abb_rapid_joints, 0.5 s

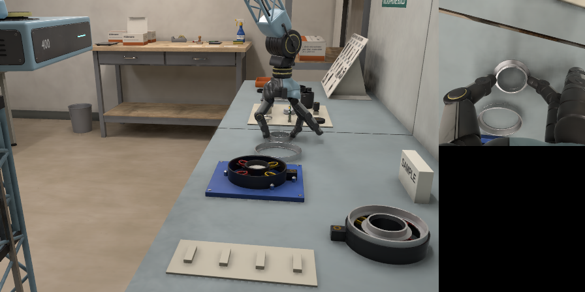R joints -39 66 -4 80 6 34 32, 679 456 24, 0 0 -100, 100 1 0, 62, tips 0 -44 176, 30 115 165, 0 42 178, -30 119 162. Torso joints 702. Base. Camera 489 -826 413, 0 95 -32, 100 0 -1
MoveAbsJ [-38.7,65.8,-3.7,80.0,5.9,34.2,31.8], vmax, fine, tool0;
g_MoveTo 62.5;
Set_thumb [0.0,-44.1,175.7];
Set_index [30.3,115.0,165.3];
Set_middle [0.0,41.7,177.8];
Set_ring [-30.3,118.6,162.0];
Set_torso [702.4];
Set_base [0.0,0.0,0.0];

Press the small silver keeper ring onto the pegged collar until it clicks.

MoveAbsJ [-38.2,62.4,-3.7,83.2,5.8,34.4,31.2], vmax, fine, tool0;
g_MoveTo 47.2;
Set_thumb [0.0,-31.3,173.6];
Set_index [30.3,109.4,169.6];
Set_middle [0.0,22.6,173.8];
Set_ring [-30.3,103.1,172.5];
